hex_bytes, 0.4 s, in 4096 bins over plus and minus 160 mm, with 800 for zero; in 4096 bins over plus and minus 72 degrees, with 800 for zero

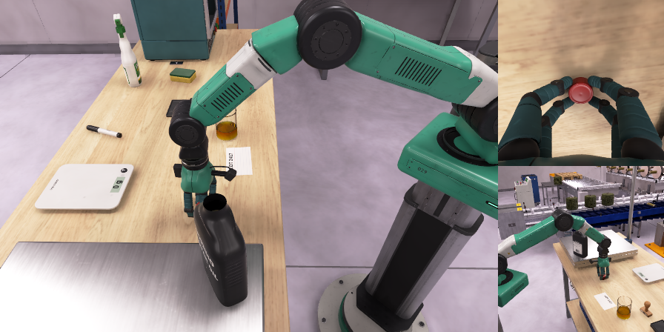R -127 615 531, 0 100 0, -14 0 -99, 22, tips 19 -20 147, 18 18 147, -18 19 147, -18 -19 147. Camera 635, -1 67 74, 100 2 0

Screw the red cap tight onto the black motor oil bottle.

80A8265548008007D5FA07FC8967D180074E7B88007377C780089F7BA
